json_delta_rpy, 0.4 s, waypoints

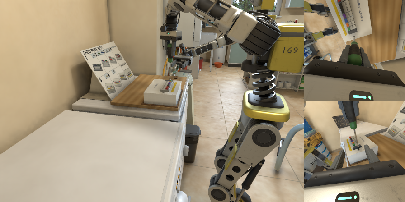R 425 -206 998, 6 99 -14, 100 -6 0, 60. L 441 -112 1083, 0 0 -100, 93 -37 0, 29. Base. Camera 100 948 1277, 36 -85 -39, -92 -39 -1

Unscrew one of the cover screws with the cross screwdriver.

{"right": {"position": {"x": 0.4, "y": -0.1, "z": -0.6}}, "left": {"position": {"x": 0.1, "y": 0.0, "z": 5.1}, "rotation": {"roll": 0.0, "pitch": 0.0, "yaw": -2.8}, "grip": 0.17}, "base": {"forward": -0.5, "left": 0.1, "turn_left": 0.0}}
